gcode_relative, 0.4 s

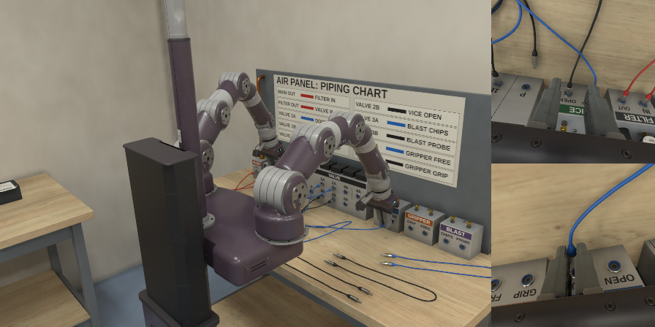R 622 -106 48, 30 1 -96, 0 100 1, 12. L 565 370 136, 25 -1 -97, 3 100 0, 32. Base. Camera -620 -929 802, 58 74 -34, 77 -63 -6

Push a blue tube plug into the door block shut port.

T1 G91 G1 X11.8 Y0.1 Z-0.1 A0.0 B0.0 C0.0 S0.0
T2 G91 G1 X-0.4 Y0.1 Z0.2
